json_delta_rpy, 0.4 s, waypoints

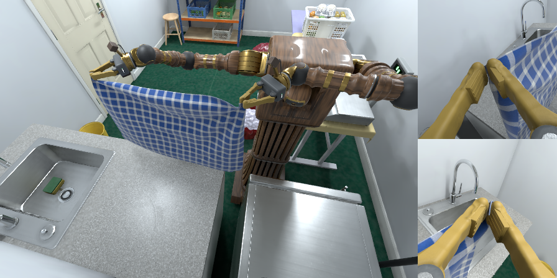R 368 -795 1392, 61 -78 -12, -79 -62 1, 1. L 416 -224 1392, 66 -74 -12, -74 -67 0, 2. Camera 876 -213 1796, -58 -17 -79, -23 97 -4

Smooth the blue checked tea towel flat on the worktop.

{"right": {"position": {"x": -87.2, "y": 23.2, "z": 3.6}, "rotation": {"roll": 0.2, "pitch": 0.1, "yaw": -0.8}, "grip": 0.00}, "left": {"position": {"x": -92.1, "y": 24.0, "z": 3.4}, "rotation": {"roll": -0.1, "pitch": 0.2, "yaw": -1.5}, "grip": 0.03}}
